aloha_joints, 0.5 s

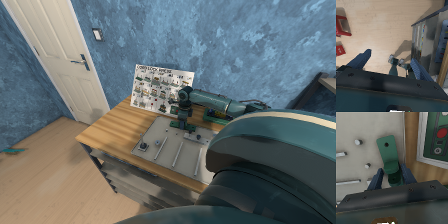R joints 27 66 -31 87 69 -87 -21, 426 -476 850, 0 0 -100, 51 -86 0, 50. L joints 98 75 -79 129 94 -99 63, 365 301 1076, 17 3 -98, 17 -99 0, 110. Torso joints 416. Base. Head -42 38. Camera 93 -58 1357, 58 -53 -62, -67 -74 0
[1.702, 1.306, -1.373, 2.244, 1.645, -1.726, 1.108, 1.00, 0.480, 1.151, -0.548, 1.521, 1.202, -1.523, -0.366, 0.45, 0.416, 0.000, 0.000, 0.000, -0.734, 0.666]

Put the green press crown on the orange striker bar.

[1.702, 1.307, -1.373, 2.244, 1.645, -1.726, 1.107, 1.00, 0.462, 1.146, -0.553, 1.524, 1.194, -1.503, -0.360, 0.42, 0.416, 0.000, 0.000, 0.000, -0.732, 0.666]
